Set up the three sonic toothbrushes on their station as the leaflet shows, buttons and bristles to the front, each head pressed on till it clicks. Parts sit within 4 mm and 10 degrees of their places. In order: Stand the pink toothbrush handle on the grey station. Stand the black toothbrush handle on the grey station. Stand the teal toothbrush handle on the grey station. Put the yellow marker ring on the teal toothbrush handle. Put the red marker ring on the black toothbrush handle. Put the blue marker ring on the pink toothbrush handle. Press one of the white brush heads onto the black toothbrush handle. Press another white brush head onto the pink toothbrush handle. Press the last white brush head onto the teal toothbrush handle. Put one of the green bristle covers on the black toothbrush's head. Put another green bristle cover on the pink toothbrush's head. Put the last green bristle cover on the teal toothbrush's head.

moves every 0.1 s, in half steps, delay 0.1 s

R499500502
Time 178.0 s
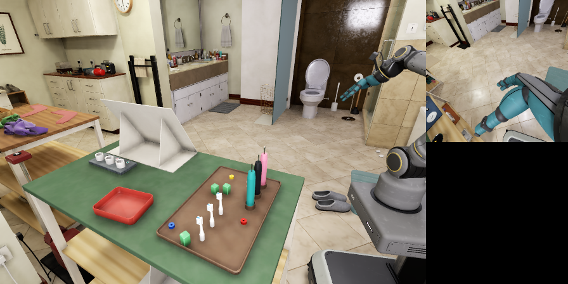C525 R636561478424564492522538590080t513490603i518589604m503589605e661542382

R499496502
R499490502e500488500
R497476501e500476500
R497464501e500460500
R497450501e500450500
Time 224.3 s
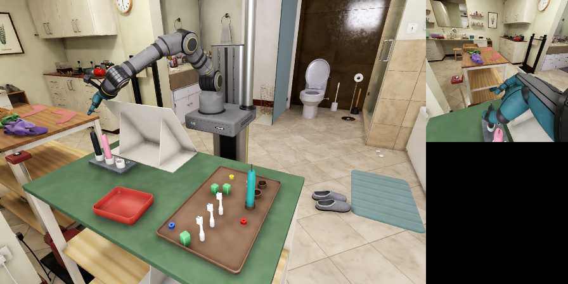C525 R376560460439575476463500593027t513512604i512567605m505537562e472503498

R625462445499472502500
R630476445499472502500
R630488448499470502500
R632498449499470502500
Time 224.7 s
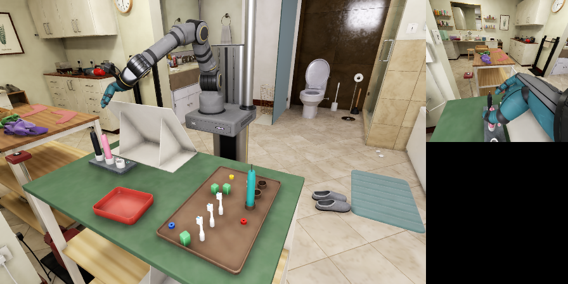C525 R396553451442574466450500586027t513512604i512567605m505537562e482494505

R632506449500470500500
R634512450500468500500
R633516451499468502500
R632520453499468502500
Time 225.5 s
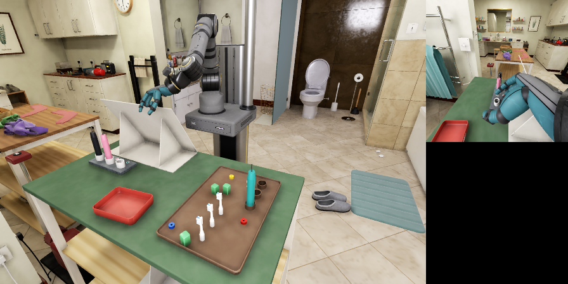C525 R441556434456572447422500563027t513512604i512567605m505537562e493489513

R628538456496464503500
R628540456495464502500
R628542456496464500500
R628544456496462500500e537514474
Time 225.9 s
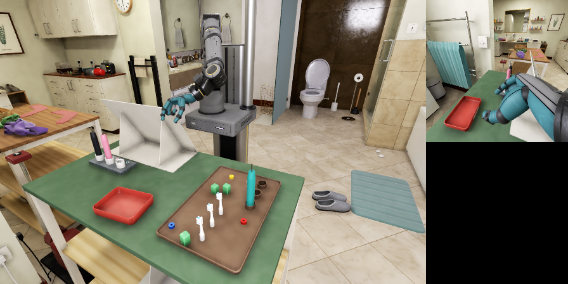C525 R463562426467571437411499546027t513512604i512567605m505537562e497490511

R627546455496462500500
R624548455496462500500
R624550455496464500500
R621552456496464500500
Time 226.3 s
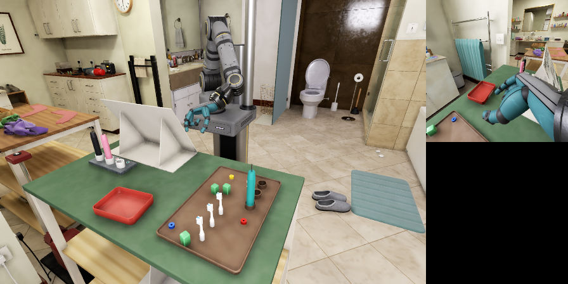C525 R482569419479569431404499529027t513512604i512567605m505537562e503493506

R622556455496468500500
R620558454496470500500
R615562451496476500500
R610562448496482500500
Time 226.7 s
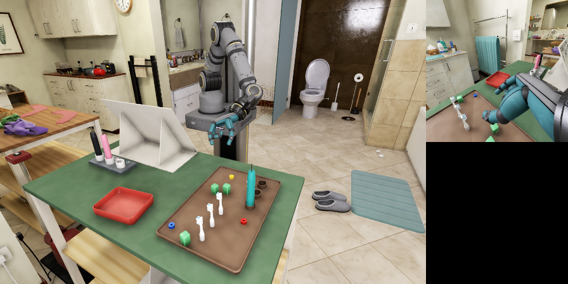C525 R505579411494567426400500508027t513512604i512567605m505537562e510499499

R594560448496488498500
R570554454498492499500
R544540465
R522526476
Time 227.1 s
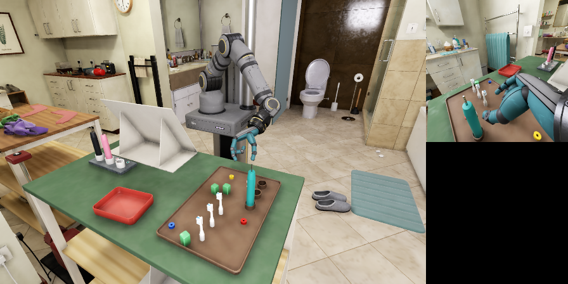C525 R522589402500566425400500500027t513512604i512567605m505537562e517510491

R510512485
hold
hold
hold
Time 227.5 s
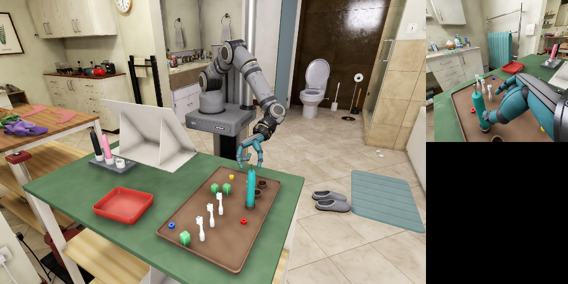C525 R525592399500566425400500499027t513512604i512567605m505537562e519515488

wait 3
R496498500
hold
hold
R495504493
R496508482
R495518463
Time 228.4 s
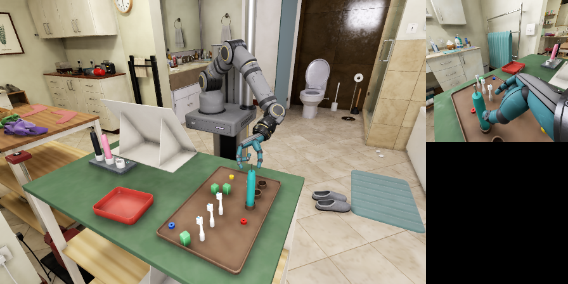C525 R525592398501566425400500499027t513512604i512567605m505537562e519515488

R495522450498498499500
R496522452
R497516467
R500508484
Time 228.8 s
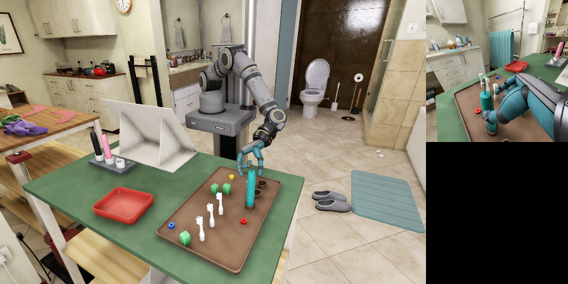C525 R524596392501566425400500498027t513512604i512567605m505537562e519521484

hold
hold
hold
R498498499t500503500i500497500
R499498497t500505500i500495500
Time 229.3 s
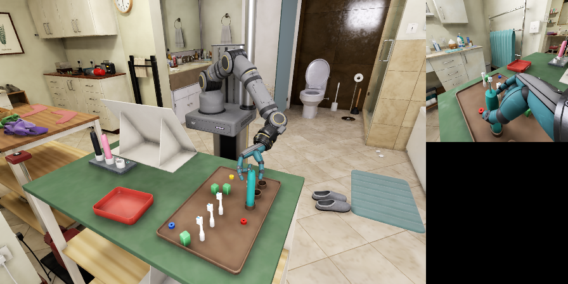C525 R525597389501565424400500498027t513512604i512567605m505537562e519523483

hold
Rt500504500i500496500
Rt500504500i500496500
Ri500496500
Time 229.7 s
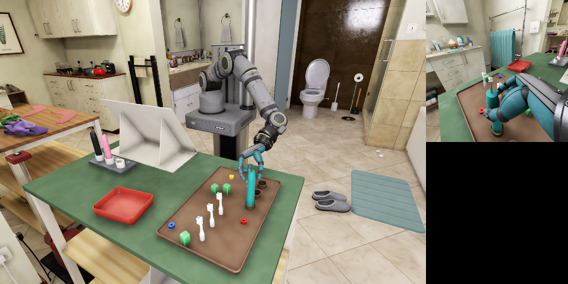C525 R525597389501565424400500498020t513517604i512561605m505537562e519523483

Rt500503500i500496500
Rt500503500i500496500
Rt500503500i500496500
Rt499503500i500496500
Rt499504500i500500501
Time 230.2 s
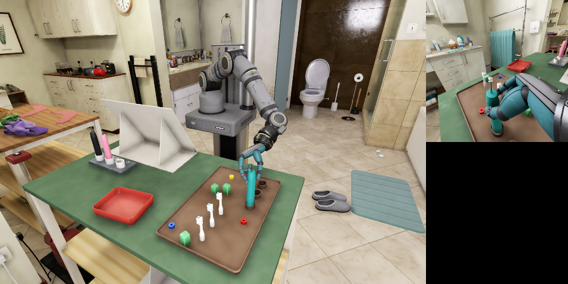C525 R525597389501565424400500498013t513521604i512557605m506537562e519523483

Rt500505499i501495499m500500499
Rt501511497i502488496m500500497
R497498501t502515495i503482493
R497488501i503484494m500500497
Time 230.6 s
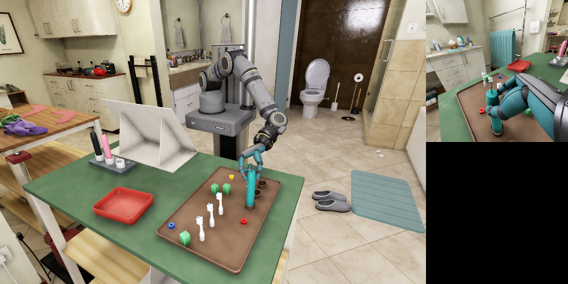C525 R525597389501565424400500498011t513522604i513555605m506537561e519523483

R497474501t502517495i503484495m500500497
R492452502500502500500i502485495
R484432505t501511497i500489497m500500497e490458519
R457414513500508500500t501509498i500491497e480442528
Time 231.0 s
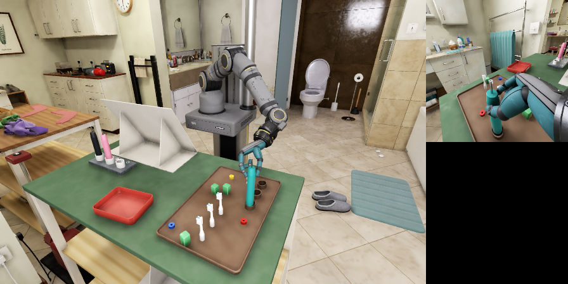C525 R524592389501565424400500498010t513523604i514555605m506537557e518521484

R429406523501514498500t502511498i501489497m500500498
R402410534500526500500t502513497i502487496m500500498
R387422541500534500500t502515496i502485495m500500498
R381438547500544500500t502516495i502484495m500500498
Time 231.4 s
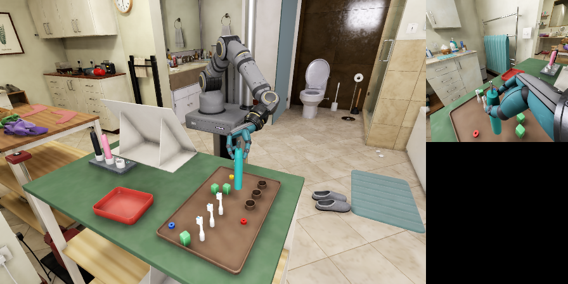C525 R513578393495565424400500507010t513523604i513555605m506537555e514511489

R378452550502548501500i503484495m500501498
R378464553502552501500
R378470554502552501500
R378478554500554500500
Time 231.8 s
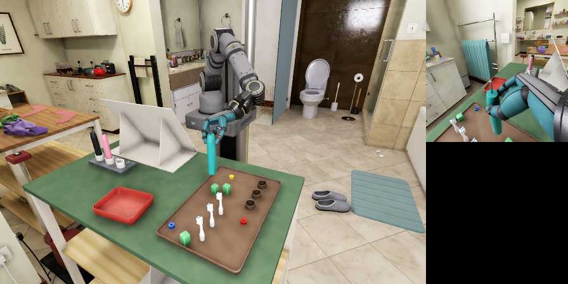C525 R493570401475565429406500533010t513523604i513555605m506538553e508504493

R377482556500554500500
R377488556500554500500
R376490558500552500500
R376494558500552500500
